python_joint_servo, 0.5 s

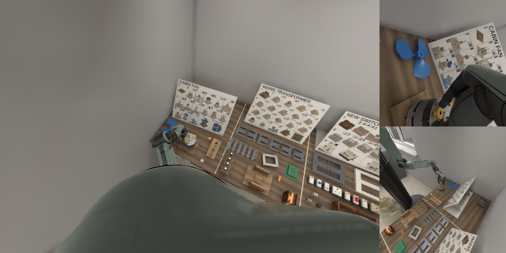R joints 0 2 90 -36 -66 17, 565 -122 108, -15 -42 -90, 94 -33 -1, 16, tips 18 30 148, 20 79 150, 8 52 83, -13 49 74. Torso joints 834. Base. Head -17 57. Camera 97 -21 1001, 52 -16 -84, -30 -95 0
arm.servo_j([0.005, 0.044, 1.577, -0.621, -1.145, 0.301])
arm.gripper.move(0.016)
arm.move_thumb(0.018, 0.030, 0.148)
arm.move_index(0.020, 0.079, 0.150)
arm.move_middle(0.008, 0.052, 0.083)
arm.move_ring(-0.013, 0.049, 0.074)
torso.move(0.834)
base.move(0.000, 0.000, 0.000)
head.move(-0.302, 1.001)

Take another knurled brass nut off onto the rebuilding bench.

arm.servo_j([-0.046, 0.167, 1.422, -0.744, -1.381, 0.658])
arm.gripper.move(0.015)
arm.move_thumb(0.019, 0.033, 0.149)
arm.move_index(0.020, 0.080, 0.150)
arm.move_middle(0.008, 0.052, 0.089)
arm.move_ring(-0.013, 0.049, 0.079)
